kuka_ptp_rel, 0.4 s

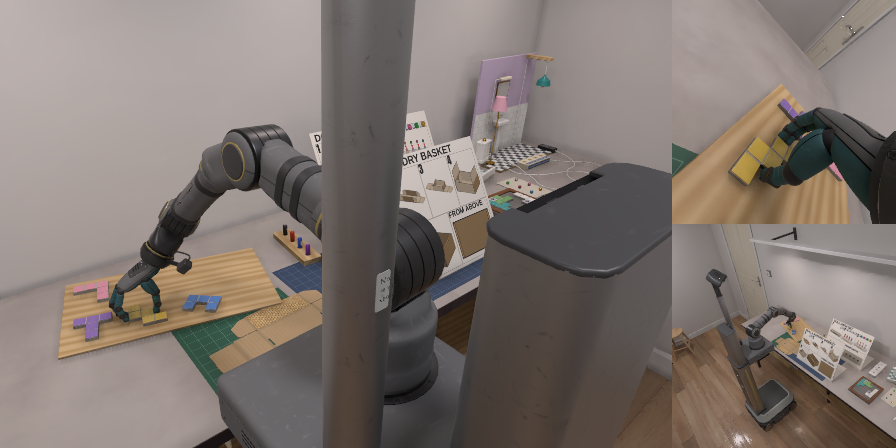R joints -4 70 5 63 46 42 -103, 579 169 20, 0 0 -100, 27 96 0, 45, tips 13 8 105, 18 66 105, 4 67 105. Torso joints 594. Base. Camera -276 357 636, 69 -56 -46, -63 -78 1

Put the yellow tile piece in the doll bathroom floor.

PTP_REL {A1 -0.10, A2 -1.54, A3 -0.11, A4 0.96, A5 -0.24, A6 0.36, A7 0.65}
GRIP(28.0)
SET_thumb({thumb_x 1.0, thumb_y 7.7, thumb_z -1.0})
SET_index({index_x 0.2, index_y -6.3, index_z -1.3})
SET_middle({middle_x 0.0, middle_y -4.3, middle_z 0.6})
